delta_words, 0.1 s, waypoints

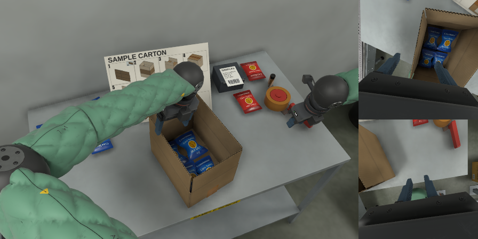R 392 829 622, -10 97 24, 92 0 38, 31. L -10 814 589, -20 98 -5, 85 20 49, 90. Base. Camera 1110, 1 80 60, 100 -2 0

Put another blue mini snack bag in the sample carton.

R right 0 tipaway 0 L left 61 down 9 away 23 tipaway 1 cw 1 open 6 B500500500
